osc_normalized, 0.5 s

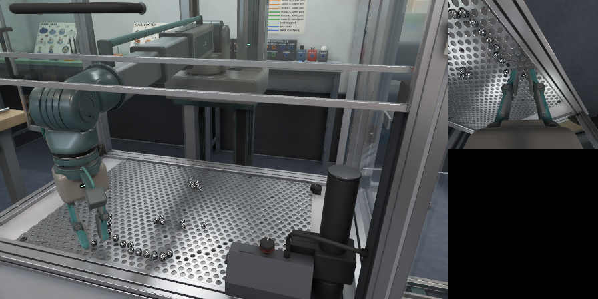R 852 65 32, 0 0 -100, 81 -59 -1, 19. Camera 1221 408 382, -88 -25 -39, -27 96 0

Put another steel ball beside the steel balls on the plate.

[0.000, 0.000, -0.045, 0.000, 0.000, 0.000, 0.60]
